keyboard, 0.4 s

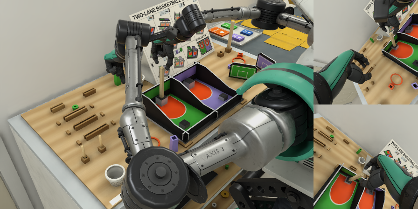R 18 515 878, -2 100 5, -69 -5 73, 21, tips 15 22 124, 15 72 125, 6 43 74, -9 40 66, -21 39 60. L -80 464 690, 0 100 0, 41 1 -91, 24, tips 15 -27 124, 24 -67 125, 6 -66 125, -10 -40 66, -22 -40 59. Base. Camera 707, 0 62 78, 100 0 0

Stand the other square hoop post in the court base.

R> d36 r18 w47 x1
